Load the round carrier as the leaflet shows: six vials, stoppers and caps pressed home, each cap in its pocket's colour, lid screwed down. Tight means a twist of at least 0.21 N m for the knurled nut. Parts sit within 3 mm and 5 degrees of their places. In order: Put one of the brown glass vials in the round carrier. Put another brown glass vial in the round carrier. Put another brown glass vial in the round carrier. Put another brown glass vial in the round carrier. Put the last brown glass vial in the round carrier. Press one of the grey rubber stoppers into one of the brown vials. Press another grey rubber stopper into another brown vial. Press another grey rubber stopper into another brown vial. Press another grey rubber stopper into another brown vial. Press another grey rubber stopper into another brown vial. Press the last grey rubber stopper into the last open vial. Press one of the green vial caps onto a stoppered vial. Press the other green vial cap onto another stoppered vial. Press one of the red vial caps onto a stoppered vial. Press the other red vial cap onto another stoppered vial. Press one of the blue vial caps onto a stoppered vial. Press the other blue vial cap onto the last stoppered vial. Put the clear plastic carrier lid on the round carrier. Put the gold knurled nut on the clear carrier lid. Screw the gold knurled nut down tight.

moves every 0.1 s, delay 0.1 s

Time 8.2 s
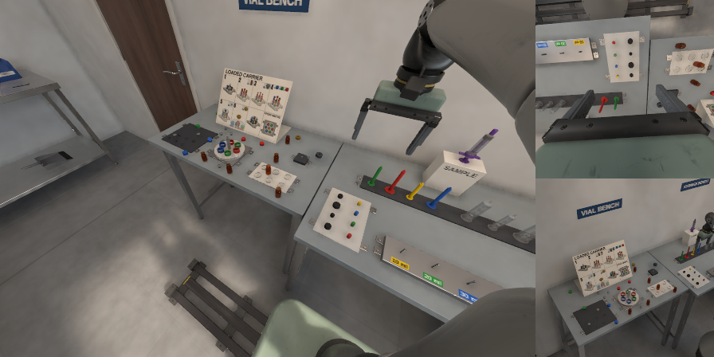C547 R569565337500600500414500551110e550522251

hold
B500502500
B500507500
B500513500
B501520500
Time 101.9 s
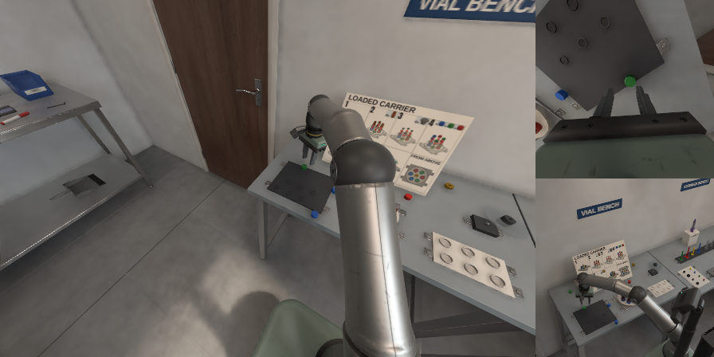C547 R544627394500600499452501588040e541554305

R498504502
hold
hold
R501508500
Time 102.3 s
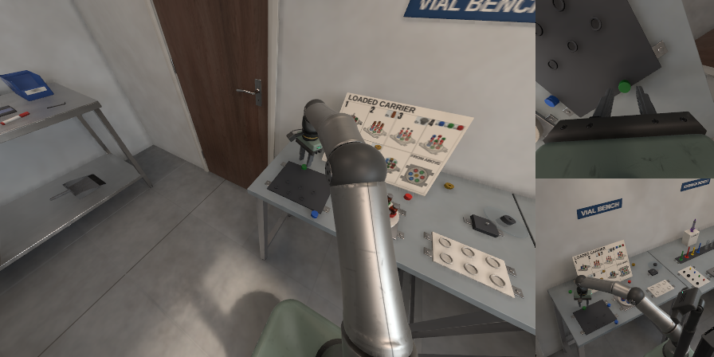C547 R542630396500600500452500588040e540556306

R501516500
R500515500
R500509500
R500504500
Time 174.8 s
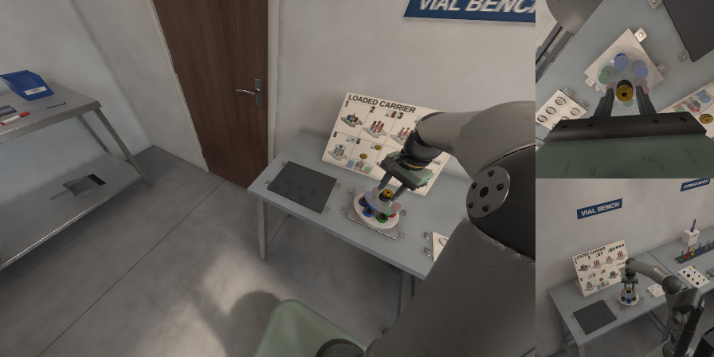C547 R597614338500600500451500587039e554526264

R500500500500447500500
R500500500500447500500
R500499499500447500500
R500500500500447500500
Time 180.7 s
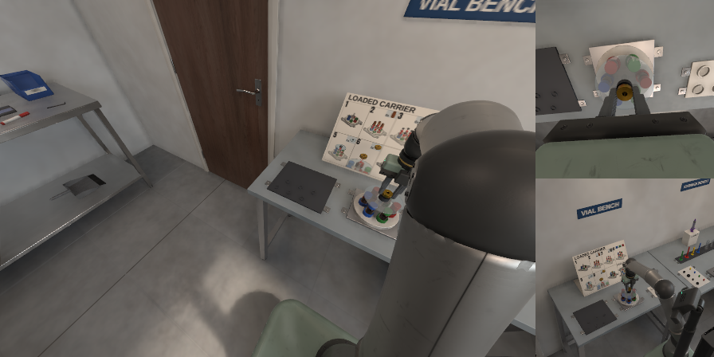C547 R597614338500600500584500445027e544528271

R500499500500500500515
R500499500500500500512
hold
hold
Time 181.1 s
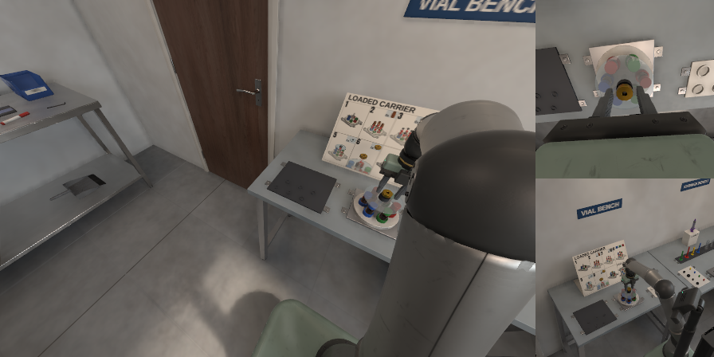C547 R597614338500600500584500445039e544528271

R500500500500499500500
R500501500500492500500
R500501500500482500500
R500501500500466500500
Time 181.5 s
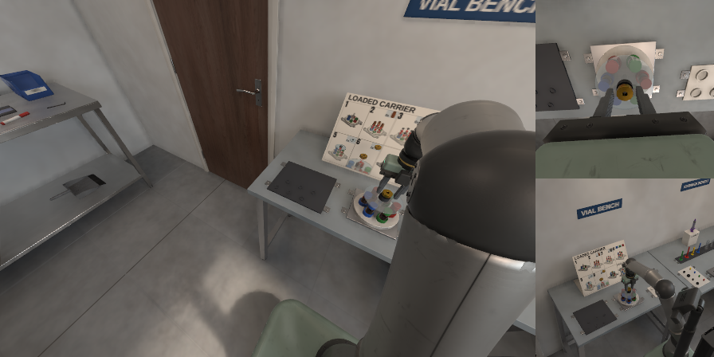C547 R597614338500600500588500453039e544528270

R500500500500453500500
R500500500500448500500
R500500500500447500500
R500500500500447500500
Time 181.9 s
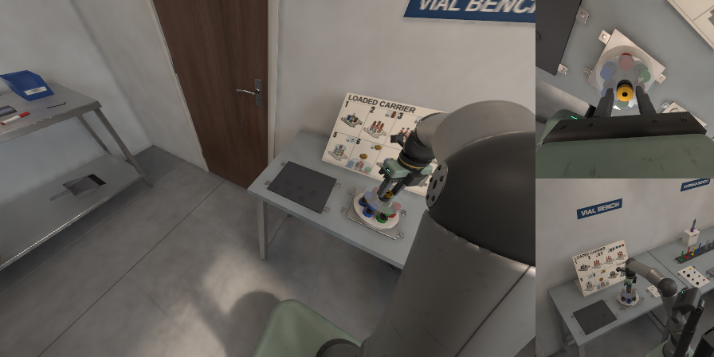C547 R597614338500600500597500523039e547527268

R500500500500447500500
R500500500500447500500
R500500500500447500500e503499498
R500500500500447500500
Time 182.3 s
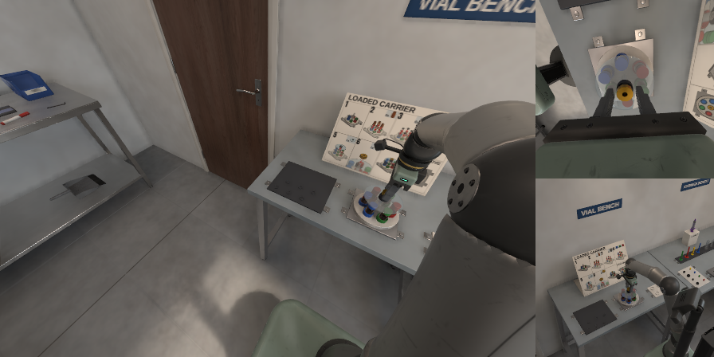C547 R597614338500600500549500587039e550527266

R500500500500446500500
R501500499500446500500
R500500500499447500500
R500500500499447500500
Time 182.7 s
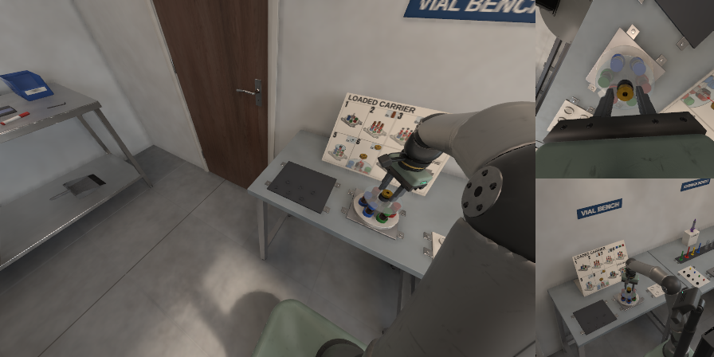C547 R598614338500600500468500595039e552526265

R500500500500447500500
R500500500500447500500
R500500500500446500500
R500500500500446500500
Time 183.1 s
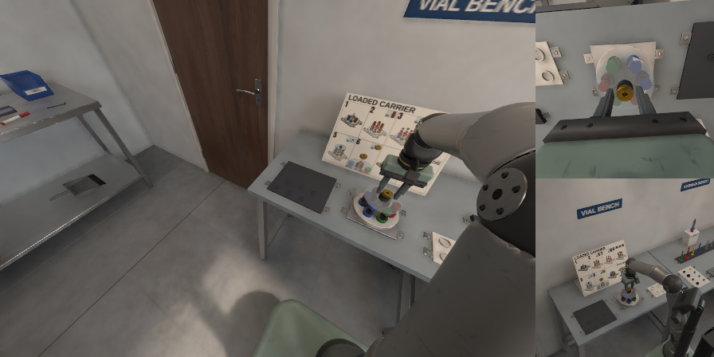C547 R597614338500600500409500541039e555526264

R500500500500447500500
R500500500500447500500
R500499500500447500500
R500500500500447500500
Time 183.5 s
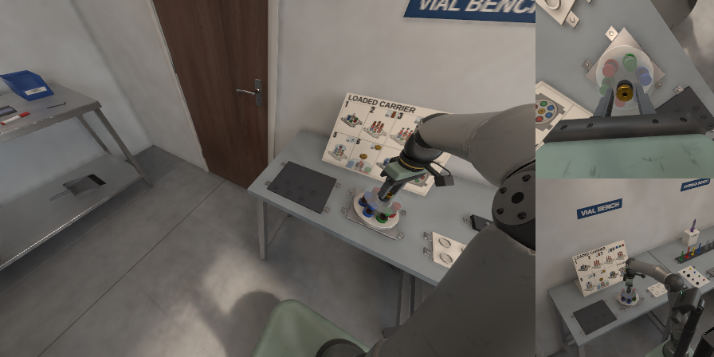C547 R597614338500600500408500460039e557526263

R500500500500450499500
R500500500500470499500
R499500500500490500500
hold
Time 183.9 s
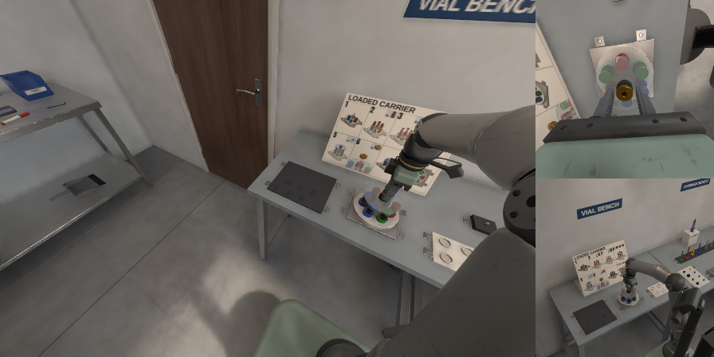C547 R597614338500600500445500416039e558526262

R500500500500501500480
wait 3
R500500500500500500491
hold
hold
R500500500500522500500
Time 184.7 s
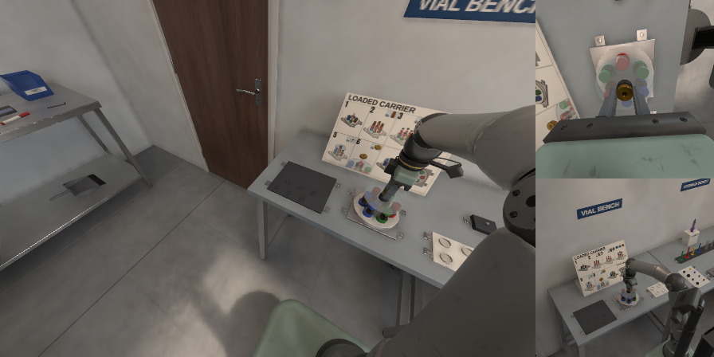C547 R597614338500600500445500416027e558526262

R500500500500543500500
R500500500500550500500e493501504
R500500499500551501500
R500500499500550500500
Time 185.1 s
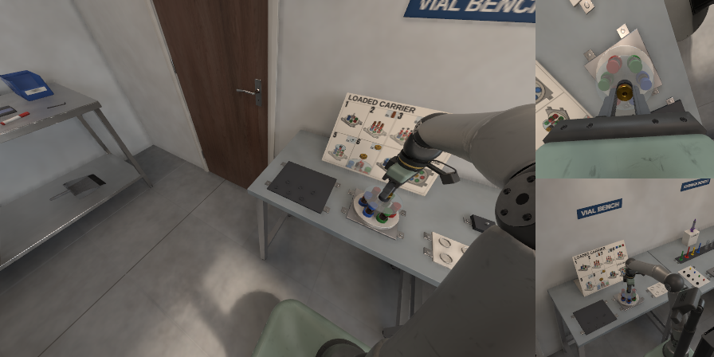C547 R597614338501600500410500455027e557526263

R500500499500550500500
R500500499500551500500
R500500499500551500500
R500500499500550500500
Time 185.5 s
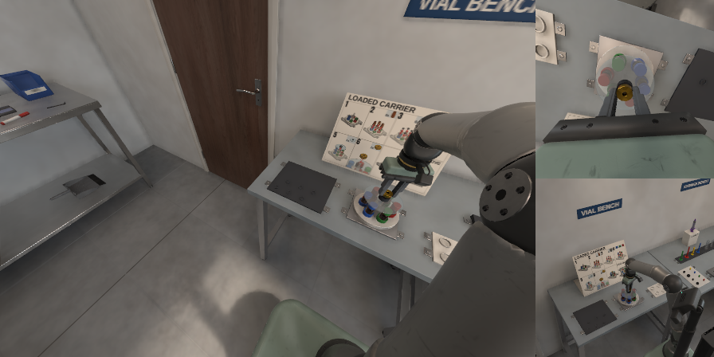C547 R597614338500600500405501532027e555526264

R500500499501550500500
R499500500501551500500
R499500500500551500500
R499500500500550501500
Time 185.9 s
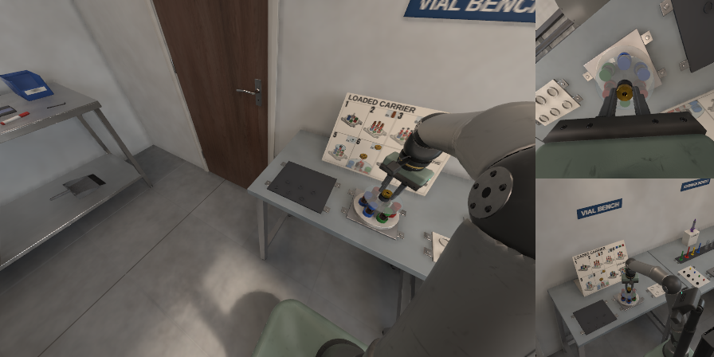C547 R597614338501600500456500590027e553526265

R500500500501550500500
R499500500501551500500
R499500500500551500500e492501504
R499500500501550500500
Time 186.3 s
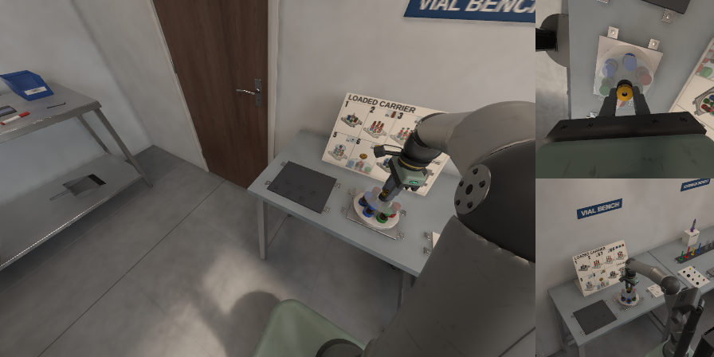C547 R597614338500600500532500595027e551526266

R499499500501550500500
R500499500501551500500
R500499500500551500500
R500499500500550500500
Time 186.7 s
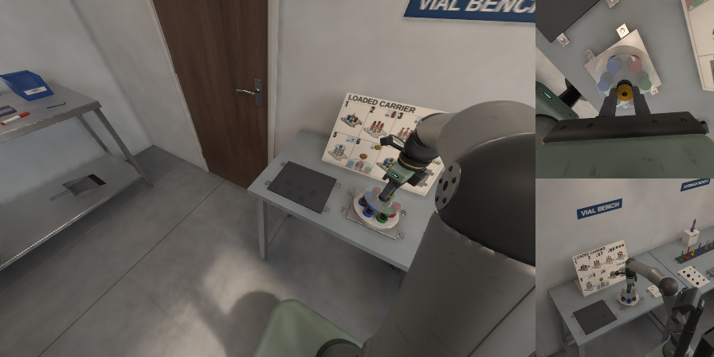C547 R597614338500600500590500545027e548527268

R500499500500551500500
R500499500500551500500e489503506
R500499500500547500500
R500499500500528500500
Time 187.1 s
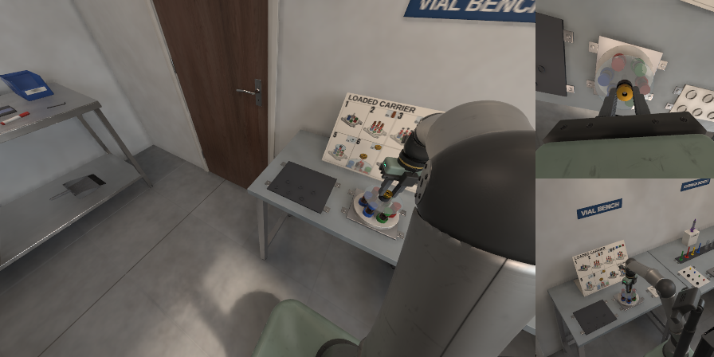C547 R597614338500600500595500468027e545528270

R500499500500509500500
hold
hold
R500499500500500500515
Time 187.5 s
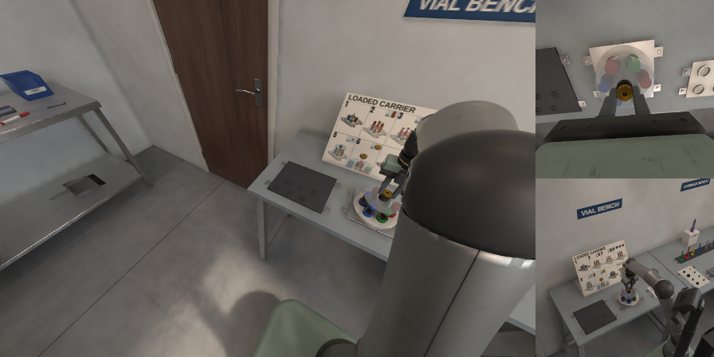C547 R597614338500600500584500445027e543528271

R500499500500500500512
hold
hold
R500500500500498500500
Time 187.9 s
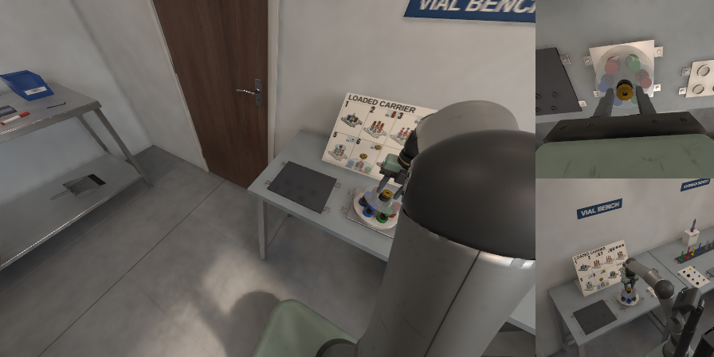C547 R597614338500600500584500445039e543528271

R500501500500492500500
R500501500500482500500
R500501500500466500500
R500500500500453500500
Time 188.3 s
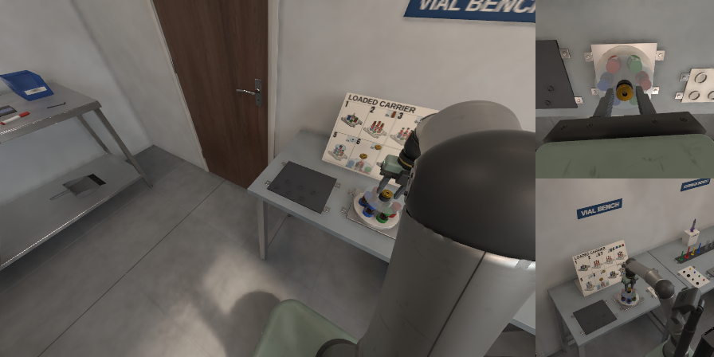C547 R597614338500600500591500458039e544528271

R500500500500448500500
R500500500500447500500
R500500500500447500500
R500500500500447500500
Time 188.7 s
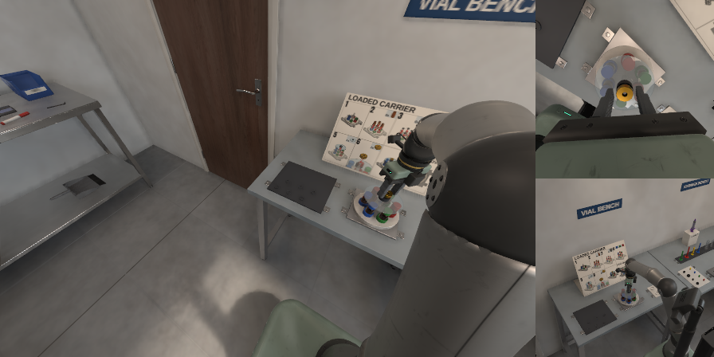C547 R597614338500600500594500533039e548527268

R500500500500447500500
R500500500500446500500
R500500500500447500500
R500500500500447500500
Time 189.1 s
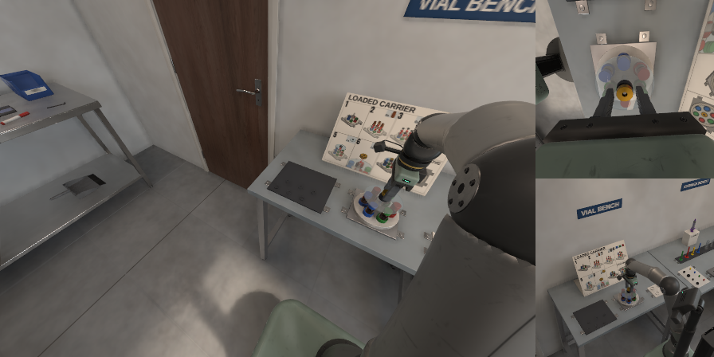C547 R597614338500600500539500592039e551526266

R500500499500446500500
R500500500499446500500
R500500500499447500500
R500500500500447500500
